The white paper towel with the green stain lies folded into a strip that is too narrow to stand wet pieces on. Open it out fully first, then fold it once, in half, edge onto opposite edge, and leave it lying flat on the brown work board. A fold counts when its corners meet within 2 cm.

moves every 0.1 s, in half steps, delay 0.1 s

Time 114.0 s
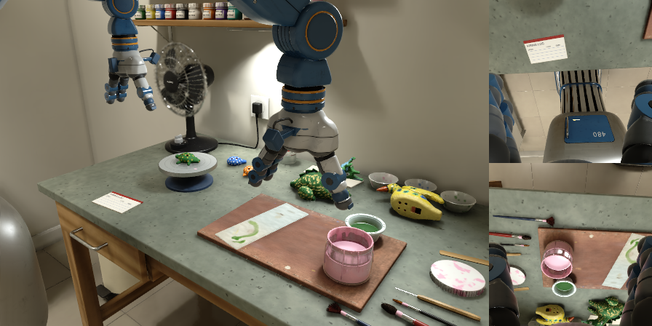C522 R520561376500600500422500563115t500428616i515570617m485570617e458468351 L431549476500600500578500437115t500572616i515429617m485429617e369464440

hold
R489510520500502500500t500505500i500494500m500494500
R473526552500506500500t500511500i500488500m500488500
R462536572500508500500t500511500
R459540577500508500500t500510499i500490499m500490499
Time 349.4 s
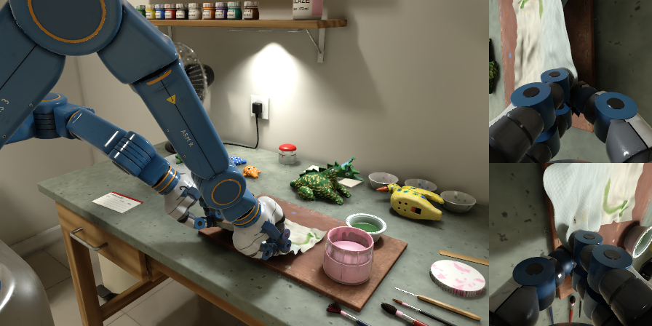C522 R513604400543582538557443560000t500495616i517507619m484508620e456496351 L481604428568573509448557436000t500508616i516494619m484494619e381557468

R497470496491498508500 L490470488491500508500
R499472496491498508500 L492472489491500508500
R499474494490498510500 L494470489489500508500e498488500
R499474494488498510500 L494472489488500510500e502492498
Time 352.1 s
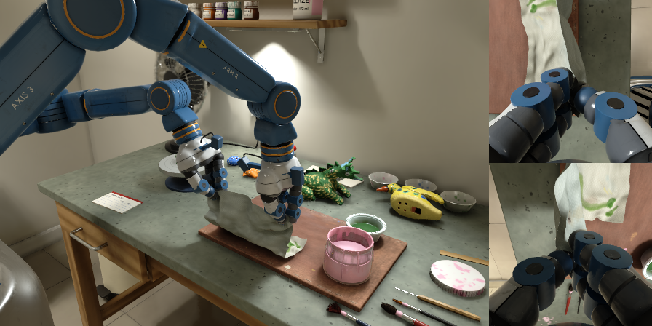C522 R518590406509600499562495578000t500496616i517508619m483508620e453499372 L483590432540588475440505420000t500508616i516494619m484494619e386553464

R513514526489498506500 L513516526487496506500
R515516526489498506500 L513516526489496506500
R515516528487498506500 L513516526489496504500
R515516526487500504500 L515516526489496504500
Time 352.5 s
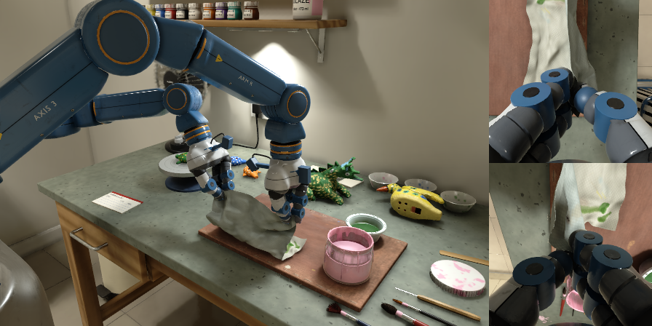C522 R521593412504599490561505579000t500496616i517508619m483508620e457508380 L486593438537587467442494419000t500508616i516494619m484494619e389556461

R509510515 L509510517492498503500
R503502504498500500500
hold
R498498498
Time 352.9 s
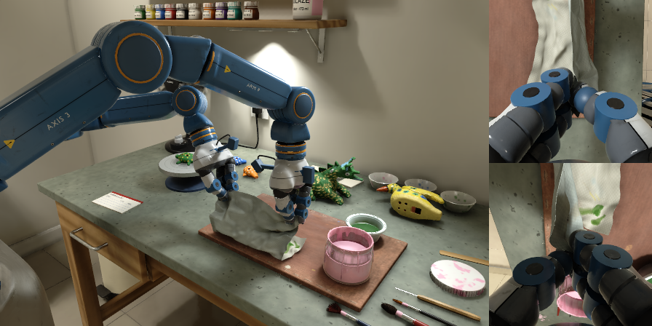C522 R523595415502599485561511578000t500496616i517508619m483508620e459515386 L488595441536586464443489418000t500508616i516494619m484494619e392557458

hold
hold
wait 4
R500500502 L500500502
R505510507 L504510511502498500500
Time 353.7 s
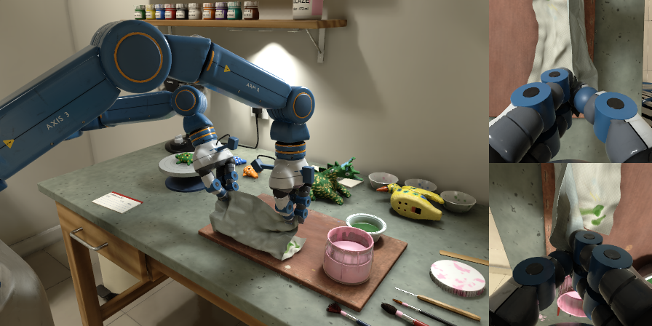C522 R523595415502599485561510578000t500496616i517508619m483508620e459515386 L488595441536586464443490418000t500508616i516494619m484494619e392557459

R513520514498500500500 L510520521504494497500
R515522518496500501500 L513524526504494497500
R515522516 L511524526504494497500
R512520512498498498500 L509522519504494497500
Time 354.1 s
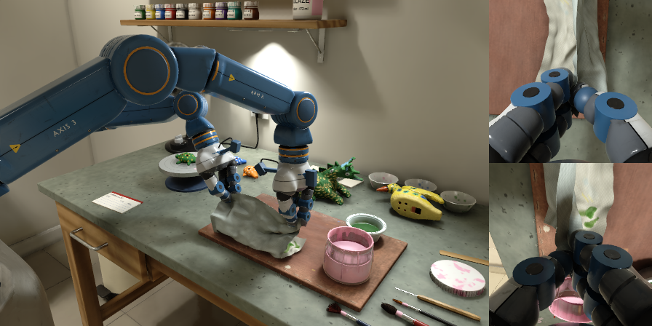C522 R525599418502599484561512578000t500496616i517508619m483508620e461521388 L490599445538586467446492416000t500508616i516494619m484494619e392558458

R508520511 L507522515504494497500e502518498
R508520509500500498500 L506520511504494497500
R507518507 L504518511
R505518505500500498500 L504518509502496500500
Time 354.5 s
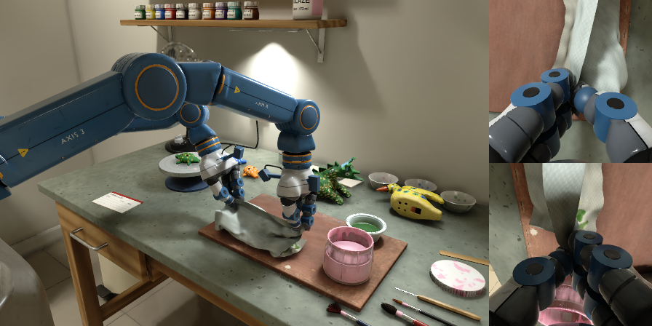C522 R527603420503598483561512578000t500496616i517508619m483508620e463526391 L492604449541586471449495414000t500508616i516494619m484494619e393561457

R505516507 L506516509504494499500
R503510504 L503510506
hold
hold
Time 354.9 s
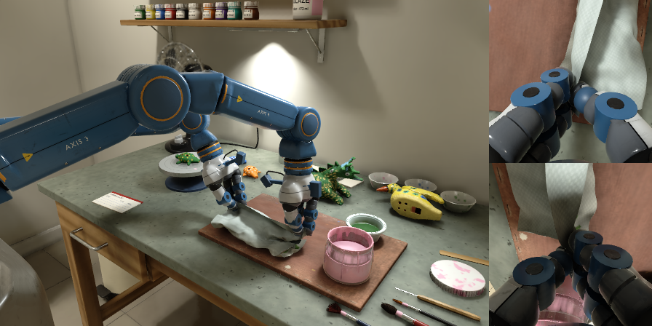C522 R528607422503598482561512578000t500496616i517508619m483508620e464530392 L493607451542587473452497412000t500508616i516494619m484494619e393562457

hold
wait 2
R500498500
hold
hold
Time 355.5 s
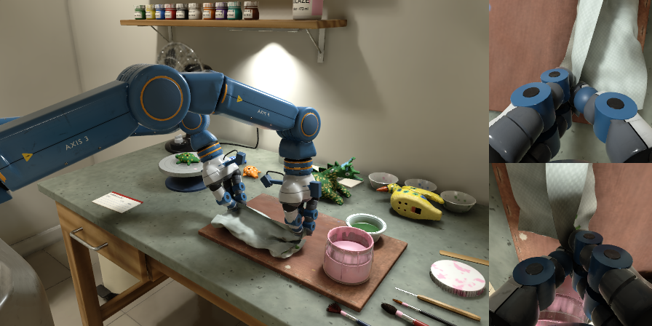C522 R528607422503598482561512578000t500496616i517508619m483508620e464530392 L493607451542587474452497412000t500508616i516494619m484494619e393562457

R500508500 L502508500
R500516502 L502514502
R502518502 L503516504
R503514504t500508495 L503514504m501502499
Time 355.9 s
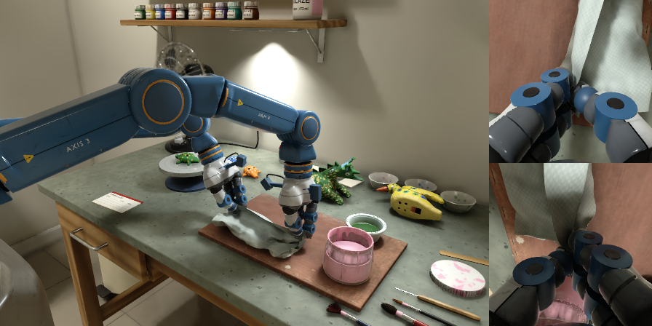C522 R529609422503598482561512578000t500496616i517508619m483508620e464532392 L493609451542587473452496412000t500508616i516494619m484494619e393563456

R503510504502500498500t500501498i498499499m501499499 L503508504502500498500t500501499i499497501m501497501
R505504505505500495500t500488501i498510500m501509500 L503504506506500497500t500511501i499488501m501488501
R505500507507500495500t500478501i498516499m501515499 L501502508508500497500t500517500i499482500m501482500
R503500508507500495500i498518498m502518499 L503498506505500495500t500516501i499482499m501482499
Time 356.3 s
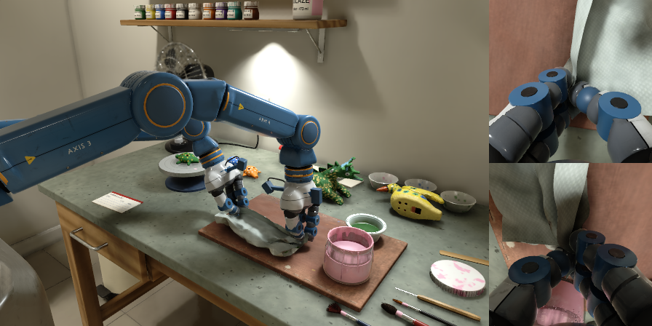C522 R530611423506599485561509579000t500492616i516509619m484510619e465533392 L494611452543587476452499412000t500512616i516491620m485492619e394564456

R505500507507500495500t500484501 L503498506505500495500t500512499
R505498507507500495500t500492499i500509499m501509499 L503500506508500497500i500491499m500490499
R505498505507500495500m500504499 L503500508508500497500i500495499
R505498505505500495500 L503498506506500497500
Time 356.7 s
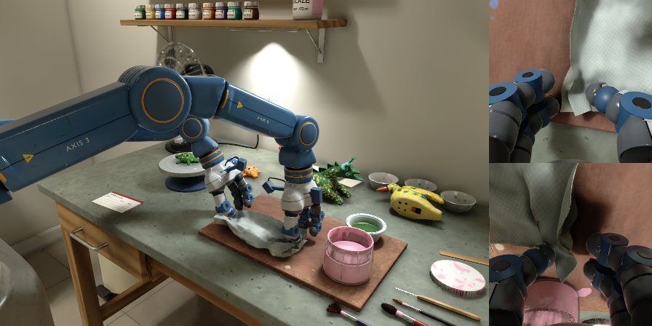C522 R531611425509599490561502579028t500474617i515524617m485524618e464531392 L495611454546587480452505413027t500526616i515476618m485476618e393564457

R505498505505500495500 L503494506506500497500
R505492505507500495500 L503490506508500497500
R505480505509500492500 L503482504507500495500
R503470504511500492500 L503472504507500495500
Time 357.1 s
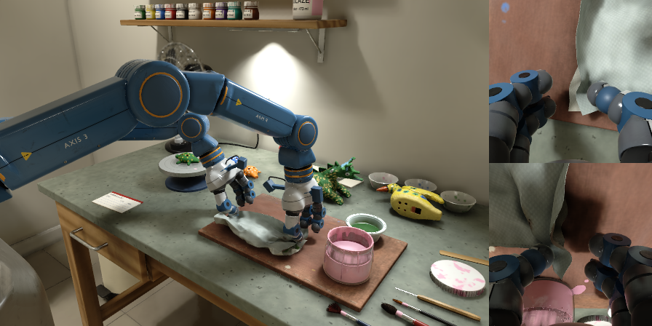C522 R532610426513599495561496579030t500473616i515525617m485525617e464528391 L495610455548586484452511413030t500527615i515475617m485474618e392563457

R498464500511500492500 L500466500509500496500
R493462493511500492500 L497464492509500496500
R484466477515500491500 L488466478509502496500e483488517
R471470463519500491500 L479470463509506496500
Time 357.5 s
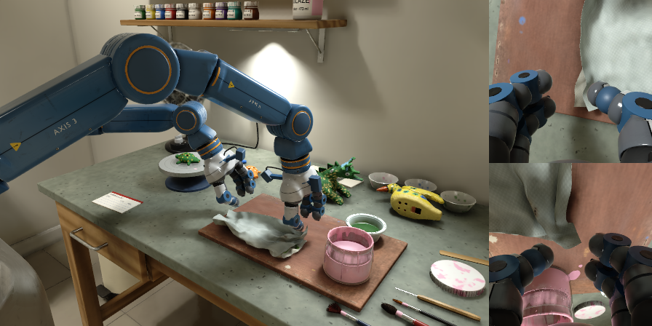C522 R531603425520598503561485578030t500473616i515526617m485525617e461519387 L495603454551585490452518414030t500527615i515475617m485474618e391559460

R461472454521500490500 L473472452511508496500
R456474449519500491500 L470476448511508496500
R454474447519500491500 L470476447511506496500
R457476453517500491500 L473478450511506496500
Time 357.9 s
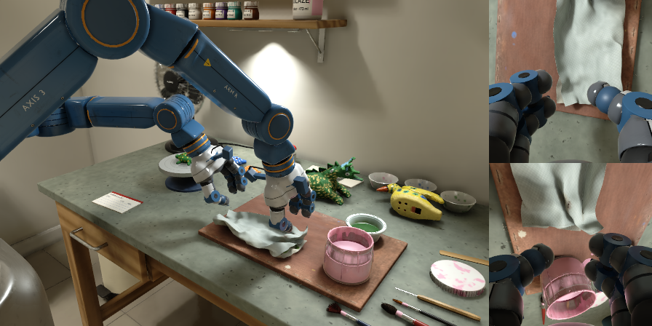C522 R523597415527595517559469575030t500473616i515526617m485525617e456501375 L489597444553584494448527419030t500527615i515475617m485474618e386555464

R472486470511500496500 L482486469
R490496490 L494494489
hold
hold
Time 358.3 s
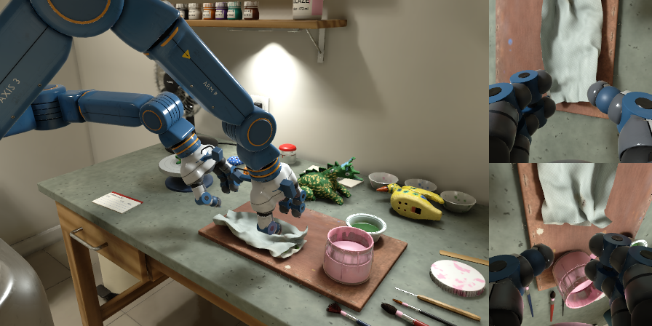C522 R518594410530592524558462572030t500473616i515526617m485525617e452494365 L486595439554584496447531421030t500527615i515475617m485474618e384551466

hold
hold
hold
hold
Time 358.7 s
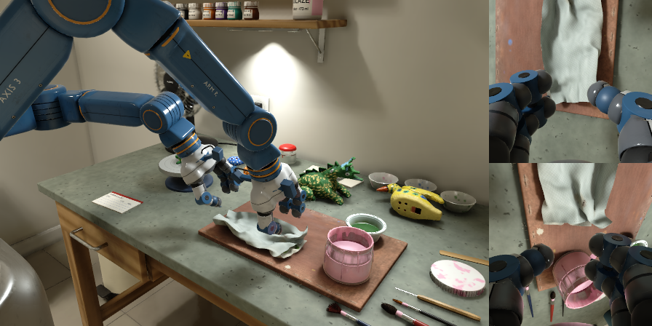C522 R518594410530592524558462572030t500473616i515526617m485525617e452494365 L486595439554584496447531421030t500527615i515475617m485474618e384551466

hold
R505504503497514505500t500503500i500498500m500497500e493514518 L501502508500498502500
R509510506496530509500t500502499i500499499m500498499 L505508515501496504500
R510512510496534511500t500505498i500497499m500496499 L508510519501496506500
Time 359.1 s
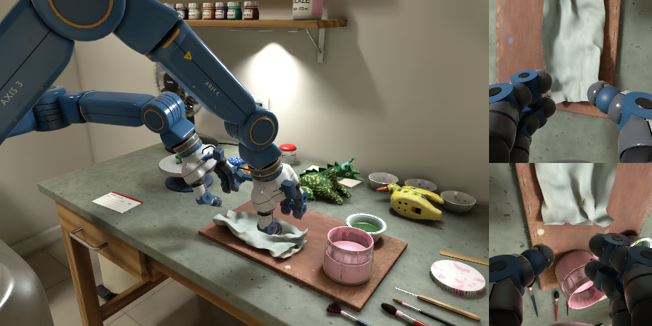C522 R519595410529593520564465568028t500474616i515525617m485525618e452495367 L487595440553584497448530420030t500527615i515475617m485474618e384552466

R510508510496534511500t500501500i500500501m500499500 L508508521
R507512507494534511500t500503499i500498500m500498499 L506512519501496504500
R508512509494532509500t500504499i500497499m500496499 L506512521501496506500
R510512510496532509500t500499500i500499500m500500501 L506510521501496506500
